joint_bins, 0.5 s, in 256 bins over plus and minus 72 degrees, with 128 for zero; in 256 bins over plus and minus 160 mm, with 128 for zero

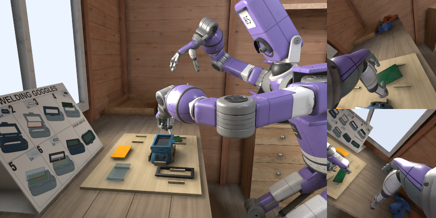R joints 145 55 -65 113 -94 104 -124, 478 -200 304, 0 0 -100, 100 0 0, 96, tips 15 -12 123, 21 106 124, 4 106 125, -13 107 122. L joints 116 33 -84 91 102 -53 -18, 546 -12 44, -9 -12 -99, -33 94 -8, 33, tips 15 -13 109, 15 -80 110, 6 -44 74, -10 -40 66. Torso joints 307. Camera 502 907 365, 7 -97 -23, -100 -7 0

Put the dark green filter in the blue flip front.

128 128 128 128 128 128 128 255 128 128 128 128 128 128 128 128 128 128 128 128 127 127 128 127 128 128 126 89 128 128 128 128 128 128 128 128 128 128 128 128 128
